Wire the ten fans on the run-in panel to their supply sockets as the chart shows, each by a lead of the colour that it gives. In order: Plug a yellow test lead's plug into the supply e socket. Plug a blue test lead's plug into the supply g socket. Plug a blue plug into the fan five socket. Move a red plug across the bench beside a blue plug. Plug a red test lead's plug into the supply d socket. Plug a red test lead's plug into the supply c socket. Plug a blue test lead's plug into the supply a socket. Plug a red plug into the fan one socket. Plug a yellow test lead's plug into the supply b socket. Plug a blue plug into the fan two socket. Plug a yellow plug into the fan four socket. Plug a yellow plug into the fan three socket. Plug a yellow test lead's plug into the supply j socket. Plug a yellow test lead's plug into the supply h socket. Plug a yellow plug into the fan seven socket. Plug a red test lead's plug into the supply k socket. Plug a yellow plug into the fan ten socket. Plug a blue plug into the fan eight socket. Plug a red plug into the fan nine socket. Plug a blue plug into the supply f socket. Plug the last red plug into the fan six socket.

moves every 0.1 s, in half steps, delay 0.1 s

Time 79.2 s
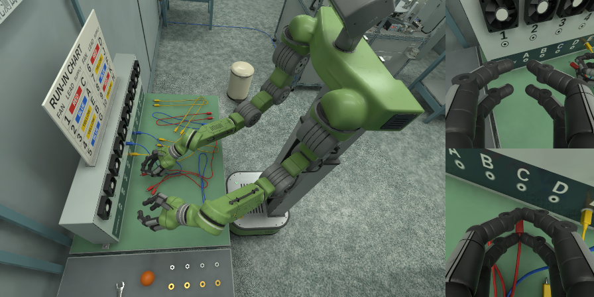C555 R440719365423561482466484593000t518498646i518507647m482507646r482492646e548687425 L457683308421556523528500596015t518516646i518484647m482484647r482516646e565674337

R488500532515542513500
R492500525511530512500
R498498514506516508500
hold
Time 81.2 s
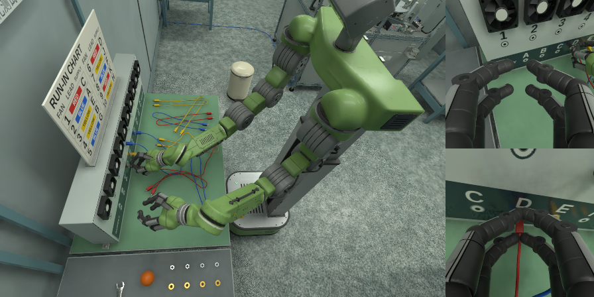C555 R428720369420559511494473596000t518498646i518507647m482507646r482492646e536678413 L457683308421556523528500596015t518516646i518484647m482484647r482516646e565674337

hold
hold
R514498502
R530498503
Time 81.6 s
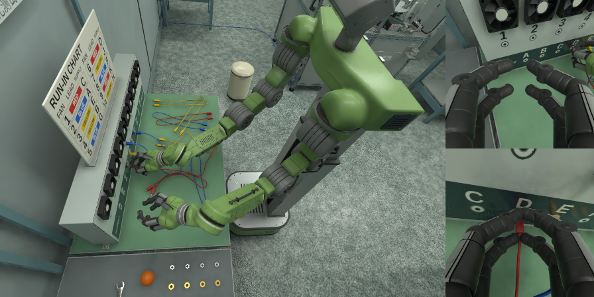C555 R428720369420559511494474596000t518498646i518507647m482507646r482492646e537678413 L457683308421556523528500596015t518516646i518484647m482484647r482516646e565674337

R541498505
R541496505
R528498505
hold
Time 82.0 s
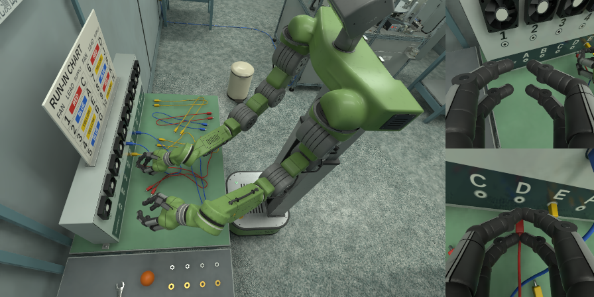C555 R436720370420559511494474596000t518498646i518507647m482507646r482492646e543682416 L457683308421556523528500596015t518516646i518484647m482484647r482516646e565674337

hold
hold
R501498503
hold
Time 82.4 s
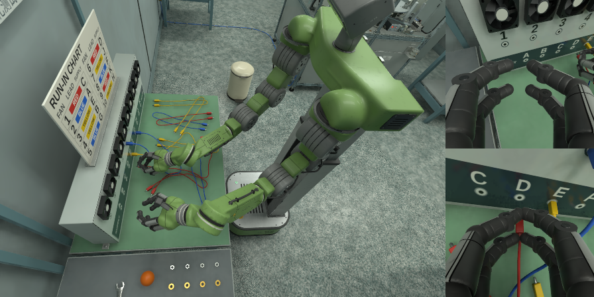C555 R435720370420559511494474596000t518498646i518507647m482507646r482492646e543682416 L457683308421556523528500596015t518516646i518484647m482484647r482516646e565674337

hold
R491498501498500499500
R479500502
R472500502
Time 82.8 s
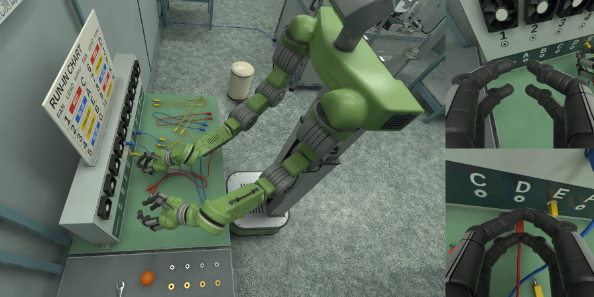C555 R433720370420559511494474596000t518498646i518507647m482507646r482492646e541681415 L457683308421556523528500596015t518516646i518484647m482484647r482516646e565674337

R472498502501498498500
R480498502
R489498501
R491498501
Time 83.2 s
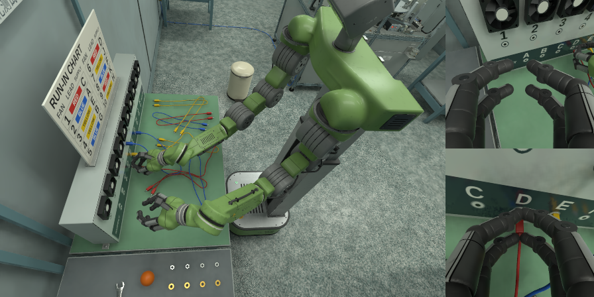C555 R429721370421560510493474596000t518498646i518507647m482507646r482492646e537678414 L457683308421556523528500596015t518516646i518484647m482484647r482516646e565674337

R491494501
R495496503
hold
hold
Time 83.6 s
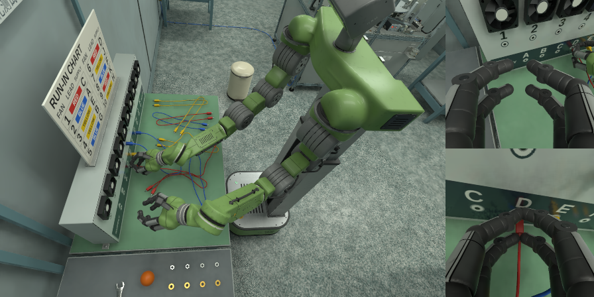C555 R428720370421560510493474596000t518498646i518507647m482507646r482492646e536678413 L457683308421556523528500596015t518516646i518484647m482484647r482516646e565674337

hold
R514498502
R530498503
R541500505
R541498505
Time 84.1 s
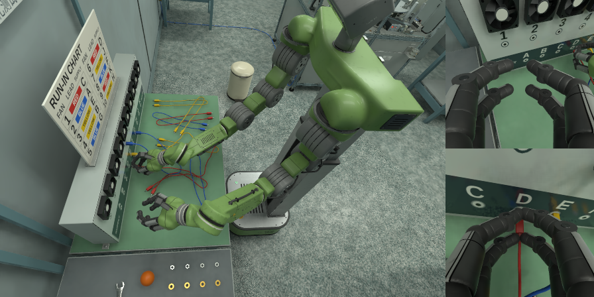C555 R431720370421560510493474596000t518498646i518507647m482507646r482492646e540681415 L457683308421556523528499596015t518516646i518484647m482484647r482516646e565674337

R528498505
hold
hold
hold
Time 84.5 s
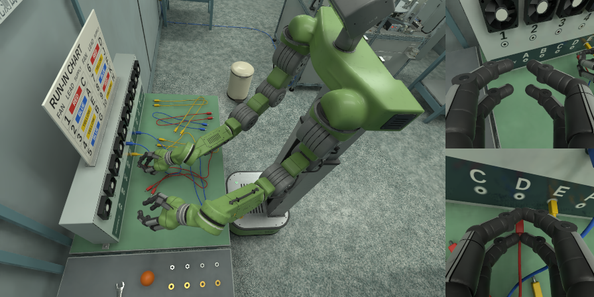C555 R436720370420560510493474596000t518498646i518507647m482507646r482492646e543682416 L457683308421556523528500596015t518516646i518484647m482484647r482516646e565674337

hold
hold
R503496503
hold
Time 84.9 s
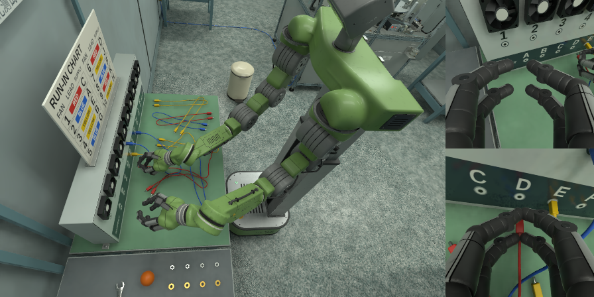C555 R436720370420560510493474596000t518498646i518507647m482507646r482492646e543682416 L457683308421556523528500596015t518516646i518484647m482484647r482516646e565674337

hold
hold
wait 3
R480498502
R460498500497500501500
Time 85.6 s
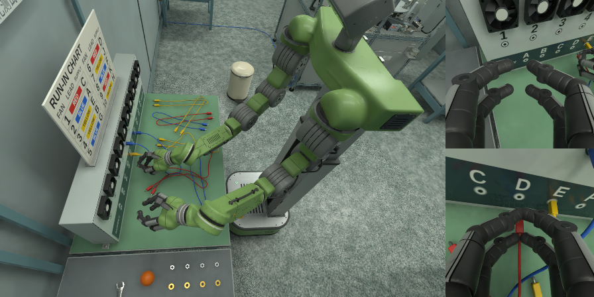C555 R435720370420560510493474596000t518498646i518507647m482507646r482492646e541681416 L457683308421556523528500596015t518516646i518484647m482484647r482516646e565674337

R462498500
R481500500
R489498501500500500500
R491494501
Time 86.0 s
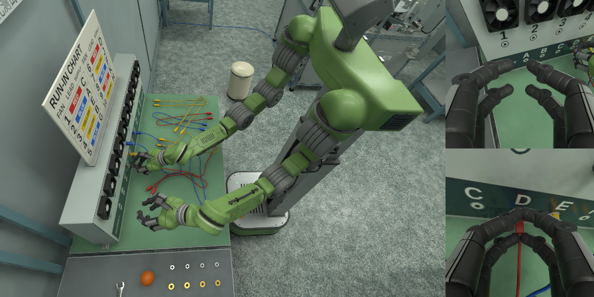C555 R428721370420560510493475596000t518498646i518507647m482507646r482492646e537678414 L457683308421556523528500596015t518516646i518484647m482484647r482516646e565674337

hold
R497494503
hold
hold
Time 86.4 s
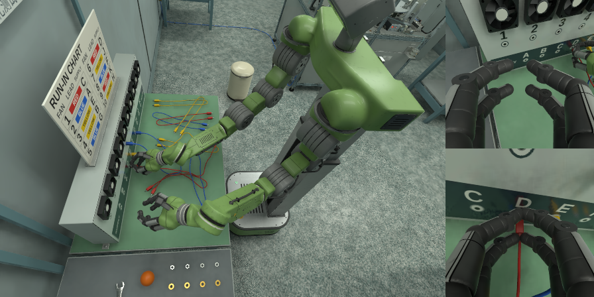C555 R428720370421560510493474596000t518498646i518507647m482507646r482492646e536678414 L457683308421556523528500596015t518516646i518484647m482484647r482516646e565674337

hold
R514496502
R530498503
R542500505
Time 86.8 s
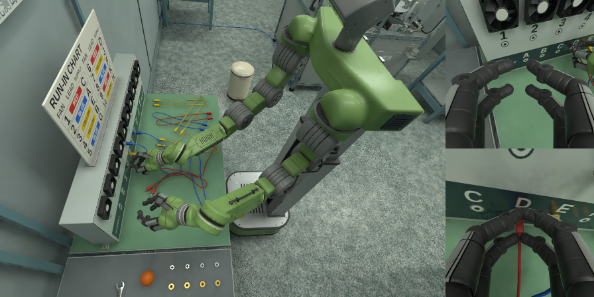C555 R429720370420560510493475596000t518498646i518507647m482507646r482492646e539680415 L457683308421556523528500596015t518516646i518484647m482484647r482516646e565674337

R542500505
R526500504
R510500503
hold
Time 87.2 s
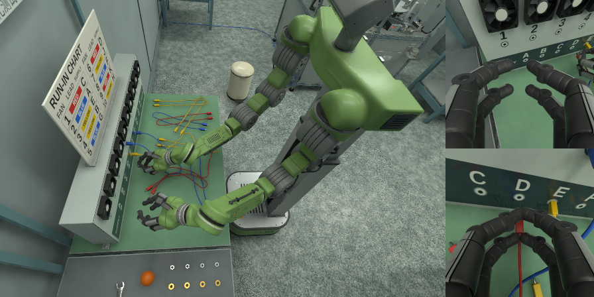C555 R436720370420560510493475597000t518498646i518507647m482507646r482492646e543683416 L457683308421556523528500596015t518516646i518484647m482484647r482516646e565674337

hold
hold
hold
hold
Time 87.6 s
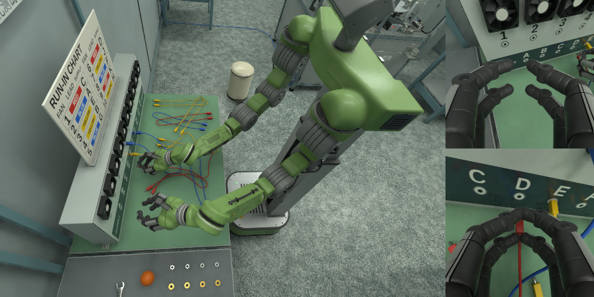C555 R435720370420560510493475596000t518498646i518507647m482507646r482492646e543683416 L457683308421556523528500596015t518516646i518484647m482484647r482516646e565674337

hold
R479500502
R458504499500502500500
R465502499
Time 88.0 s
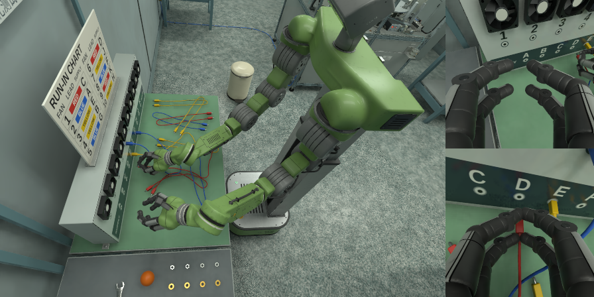C555 R433720370420559510493475596000t518498646i518507647m482507646r482492646e539680415 L457683308421556523528500596015t518516646i518484647m482484647r482516646e565674337

R481500500500500500500
R491496503
R493494502
R493494502
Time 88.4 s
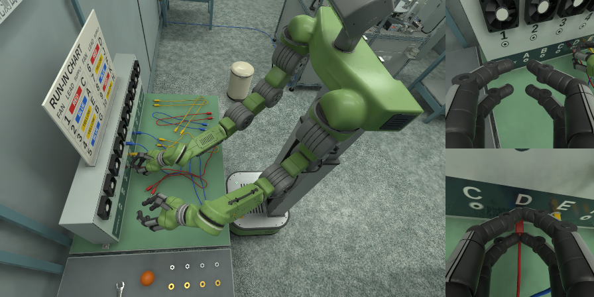C555 R428721370421560511494474596000t518498646i518507647m482507646r482492646e537678414 L457683308421556523528500596015t518516646i518484647m482484647r482516646e565674337

hold
hold
hold
hold
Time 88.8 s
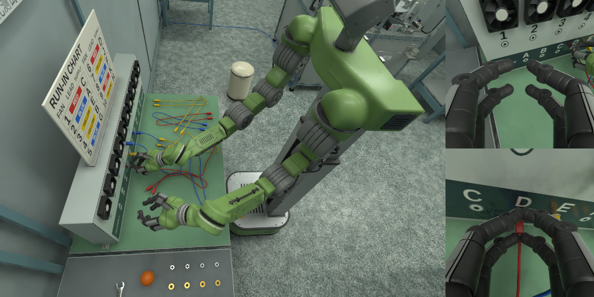C555 R428721370421560511494474596000t518498646i518507647m482507646r482492646e536678413 L457683308421556523528500596015t518516646i518484647m482484647r482516646e565674337

R516498503
R532498504
R542500505
R541500505
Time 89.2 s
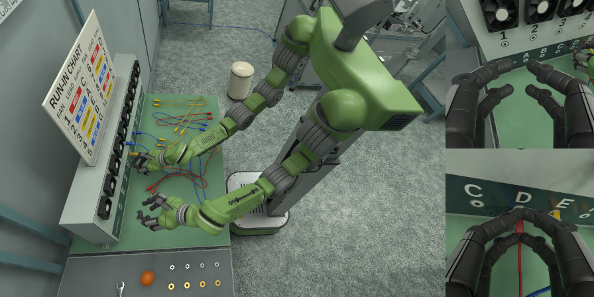C555 R431721370420560511494474596000t518498646i518507647m482507646r482492646e540681415 L457683308421556523528500596015t518516646i518484647m482484647r482516646e565674337

R526500504
hold
hold
R501500503
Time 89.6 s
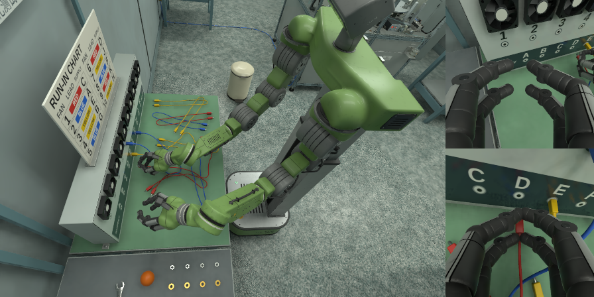C555 R436721370420559511494474596000t518498646i518507647m482507646r482492646e543683416 L457683308421556523528500596015t518516646i518484647m482484647r482516646e565674337

hold
hold
hold
hold
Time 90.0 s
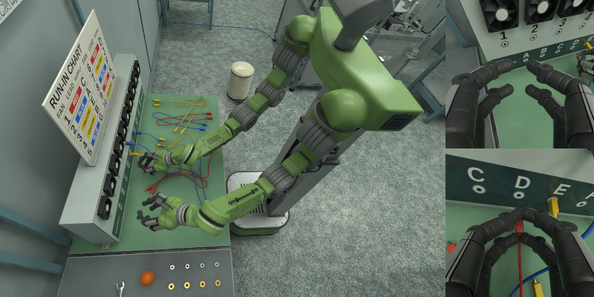C555 R436721370420559511494474596000t518498646i518507647m482507646r482492646e543683416 L457683308421556523528500596015t518516646i518484647m482484647r482516646e565674337

hold
hold
hold
R527498502
R551496504498498499500
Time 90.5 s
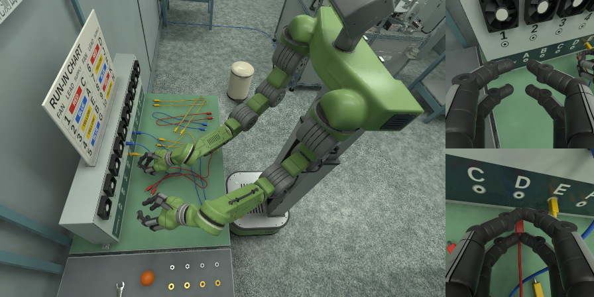C555 R437721370420560511494474596000t518498646i518507647m482507646r482492646e544683417 L457683308421556523528500596015t518516646i518484647m482484647r482516646e565674337

R552486500486492491500
R537482495474488483500
R521504492469486479500
R511536491471486480500
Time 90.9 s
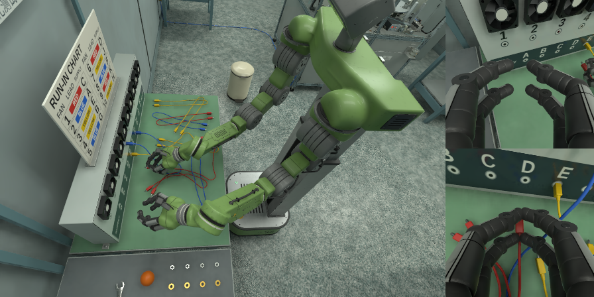C555 R446719369425566498486487598000t518498646i518507647m482507646r482492646e549686422 L457683308421556523528500596015t518516646i518484647m482484647r482516646e565674337

R504552495481490488500
R503548497
R504530501498498499500
hold
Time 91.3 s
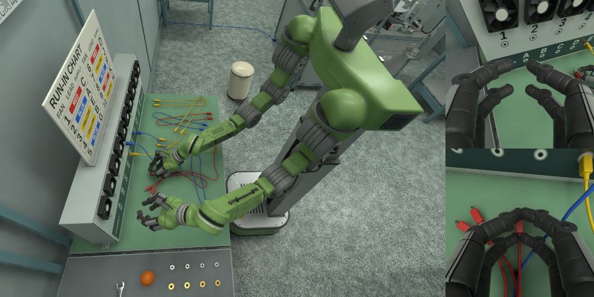C555 R446730367431571487480499598000t518498646i518507647m482507646r482492646e550689425 L457683308421556523528500596015t518516646i518484647m482484647r482516646e565674337

hold
hold
hold
Ri500454461
Rt500524483i500462472m500464474r500537474
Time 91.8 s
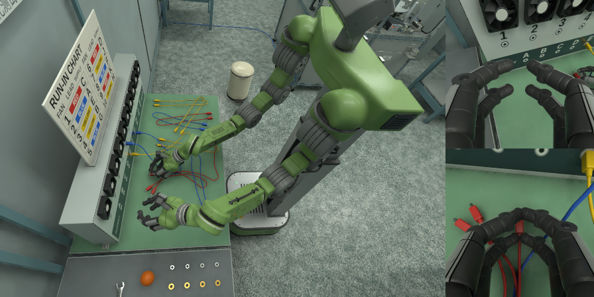C555 R447730368431571486480499598000t518498646i518507647m482507646r482492646e550689426 L457683308421556523528500596015t518516646i518484647m482484647r482516646e565674337

Rt500505494i500484490m500485491r500515491
Rt500489499i500505498m500505499r500496499
Rt500488501i500509500m500509500r500492500
Rm500510501r500491501
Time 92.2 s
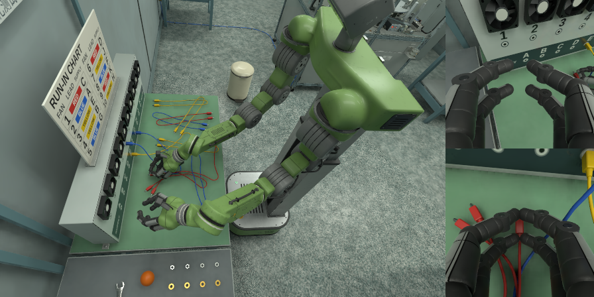C555 R447730368431571486480499598000t518492645i518507645m482508645r482491645e550689426 L457683308421556523528500596015t518516646i518484647m482484647r482516646e565674337

Rt500495501m500509501r500493501
Rm500503501r500498501
R504496501
R515484505m500499500r500501500
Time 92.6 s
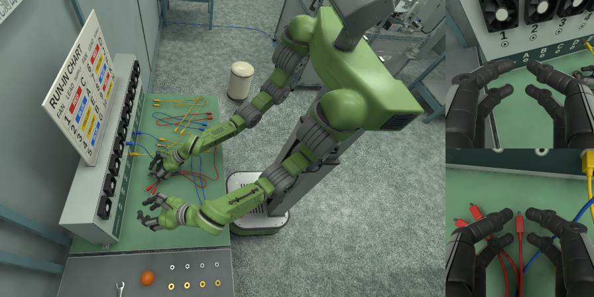C555 R447730368431571486480499598014t518485646i518515647m482517647r482484647e550689426 L457683308421556523528500596015t518516646i518484647m482484647r482516646e565674337

R531468508
R543452510m500499500
R545442510
R539430510
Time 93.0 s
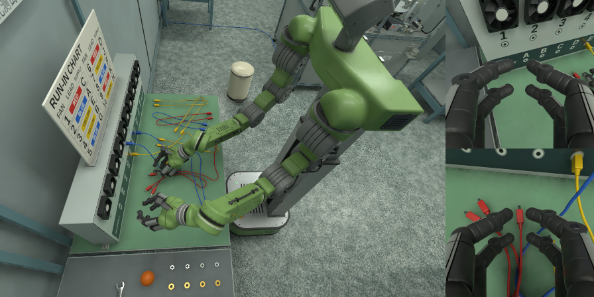C555 R454721369430570486480499598014t518485646i518515647m482516647r482484647e555689429 L457683308421556523528500596015t518516646i518484647m482484647r482516646e565674337

R531418508
R522424505
R515440505
R509466505
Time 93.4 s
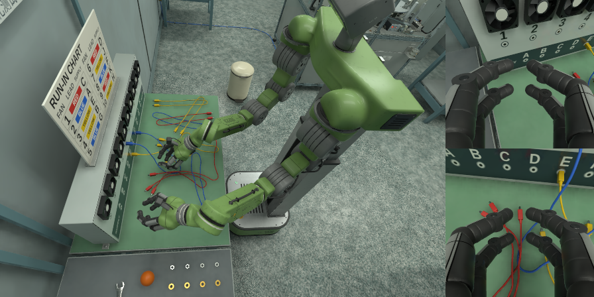C555 R459707370430570486480499598014t518485646i518515647m482516647r482484647e557686429 L457683308421556523528500596015t518516646i518484647m482484647r482516646e565674337

hold
hold
hold
R492518499498502506500
R478542495496504511500
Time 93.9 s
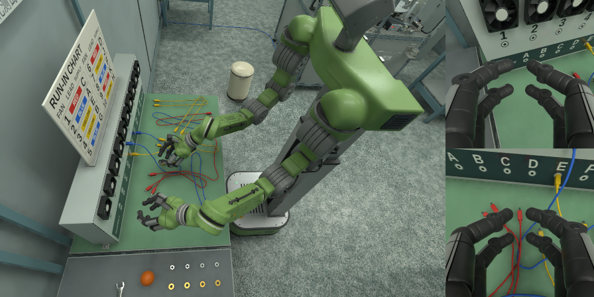C555 R459705370430570486480499598014t518485646i518515647m482516647r482484647e557686429 L457683308421556523528500596015t518516646i518484647m482484647r482516646e565674337

R468564494496506518500
R464572493495506522500
R468568494496504520500
R477550495496502518500
